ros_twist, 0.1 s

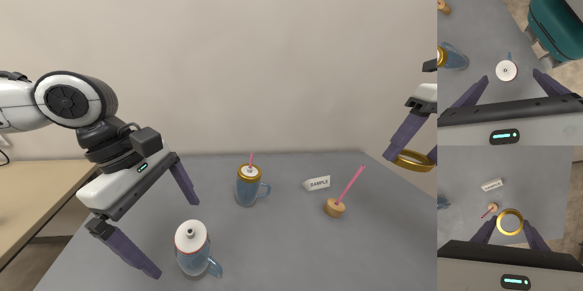R 383 -520 242, 0 -1 -100, -36 -93 1, 74. L 321 51 168, -15 -31 -94, -89 46 -1, 128. Base. Camera 158 -11 462, 83 -11 -54, -13 -99 0

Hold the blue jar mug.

right_twist: {linear: {x: -0.003, y: 0.203, z: 0.044}, angular: {x: -0.01, y: -0.02, z: 0.55}}
right_gripper: {position: 0.066}
left_twist: {linear: {x: 0.001, y: 0.017, z: -0.020}, angular: {x: -0.25, y: 0.11, z: 0.20}}
left_gripper: {position: 0.128}
cmd_vel: {linear: {x: 0.000, y: 0.000}, angular: {z: 0.00}}
